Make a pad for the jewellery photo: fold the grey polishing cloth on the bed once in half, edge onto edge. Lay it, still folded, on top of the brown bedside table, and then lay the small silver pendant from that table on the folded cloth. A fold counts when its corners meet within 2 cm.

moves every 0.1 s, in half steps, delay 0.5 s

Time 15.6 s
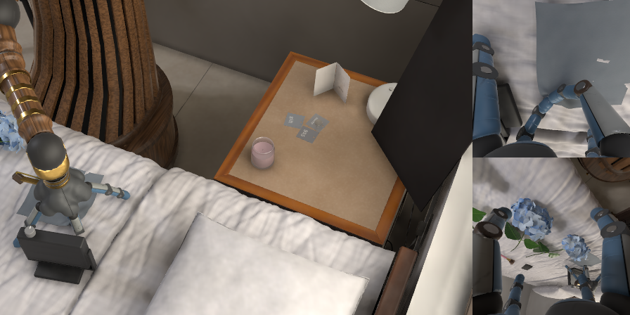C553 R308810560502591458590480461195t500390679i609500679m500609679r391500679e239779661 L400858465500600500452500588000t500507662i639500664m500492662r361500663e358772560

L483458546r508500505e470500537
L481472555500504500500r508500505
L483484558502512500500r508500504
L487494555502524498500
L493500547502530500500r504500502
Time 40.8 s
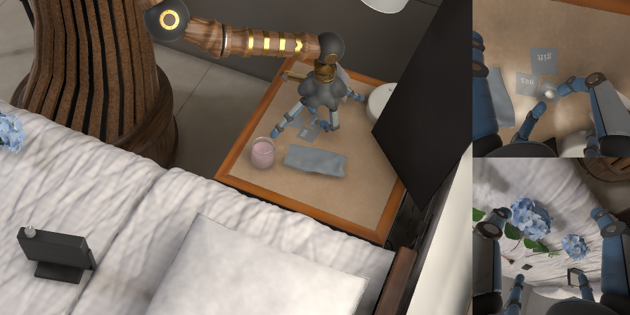C553 R308810560501591458590480460195t500390679i609500679m500609679r391500679e239779661 L559876558499600500454499589035t500527663i646500658m500473663r357500660e460773554

L500504502
L500506502
L500506502
L500506502
L497508504
L500498502
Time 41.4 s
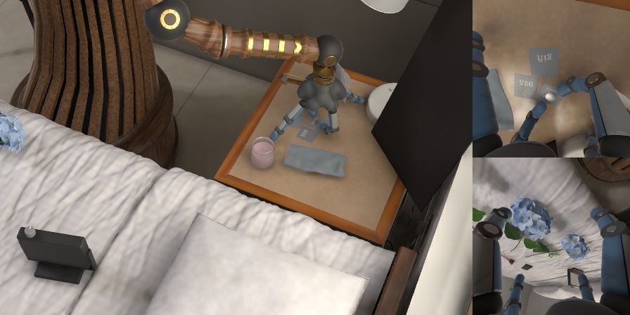C553 R308810560501591458590480460195t500390679i609500679m500609679r391500679e239779661 L559877558500600500454500589035t500527663i646500658m500473663r357500660e460773554

Lm499499501
hold
L498498502
hold
hold
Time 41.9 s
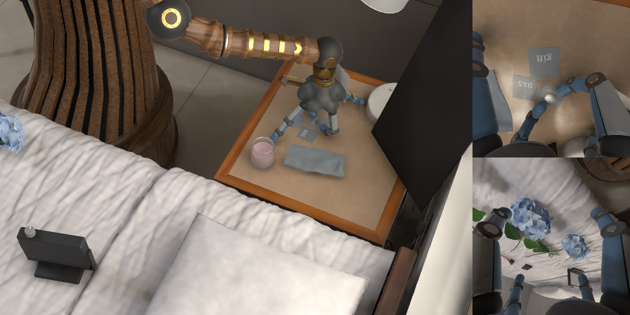C553 R308810560501591458590480460195t500390679i609500679m500609679r391500679e239778661 L559879558500600500454500589034t500527662i646500658m501473662r357500660e461773555

Lt500497500m500504500r497500497
L499500504t500495500m500505500
hold
Lt500496500m500505500r497500497
Lt500496500m500504500
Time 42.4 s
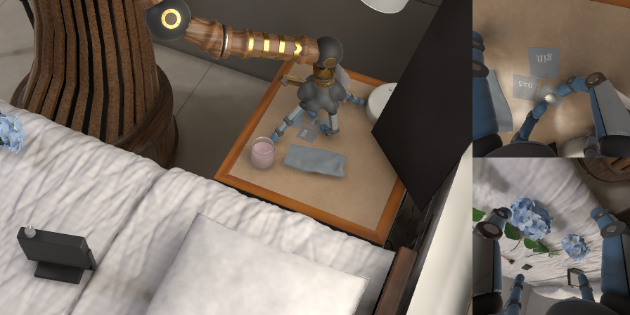C553 R308810560501591458590480460195t500390679i609500679m500609679r391500679e239779661 L559878558500600500454500589035t500527662i646500658m499473663r357500660e460774555

Lt500496501m500504501
Lt500496501m500504501
Lt500496500m500504500
Lt500499500m501500500
Lt500498498i498500502m501503497r497500497
L498494500t500497497i493500506m500505496r501500501
